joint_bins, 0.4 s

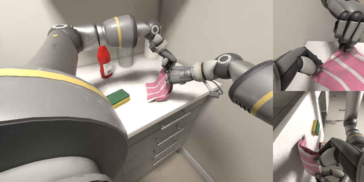R joints 110 -15 -84 56 128 -53 -112, 573 349 87, 26 65 -71, -89 44 8, 0, tips 11 35 104, 14 46 106, 6 38 53, -9 36 47, -18 35 43. L joints -29 100 56 95 109 -60 -24, 620 421 88, -6 3 -100, -83 55 7, 0, tips 11 -37 104, 19 -44 106, 3 -45 107, -10 -38 103, -23 -40 92. Torso joints 163. Camera 242 74 359, 41 68 -61, 86 -52 0

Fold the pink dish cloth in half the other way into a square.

141 120 135 134 149 136 144 0 128 128 128 128 128 128 128 128 128 128 128 128 128 128 128 158 118 140 128 118 67 136 0 128 128 128 128 128 128 128 128 128 128 128 128 128 128 128 128
